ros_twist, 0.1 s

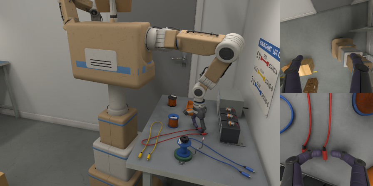R 65 -472 -2, 5 -6 -100, 76 64 0, 20, tips 0 -19 129, 0 18 130. L 341 376 323, 0 0 -100, 0 -100 0, 126, tips 0 75 146, 0 -74 147. Base. Camera -893 -613 604, 82 42 -39, 45 -89 -1

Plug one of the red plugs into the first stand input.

right_twist: {linear: {x: 0.000, y: 0.000, z: 0.000}, angular: {x: 0.00, y: 0.00, z: 0.00}}
right_gripper: {position: 0.022}
right_thumb: {thumb_x: 0.000, thumb_y: 0.000, thumb_z: 0.000}
right_index: {index_x: 0.000, index_y: 0.000, index_z: 0.000}
left_twist: {linear: {x: 0.000, y: 0.000, z: 0.000}, angular: {x: 0.00, y: 0.00, z: 0.00}}
left_gripper: {position: 0.126}
left_thumb: {thumb_x: 0.000, thumb_y: 0.000, thumb_z: 0.000}
left_index: {index_x: 0.000, index_y: 0.000, index_z: 0.000}
cmd_vel: {linear: {x: 0.000, y: 0.000}, angular: {z: 0.00}}
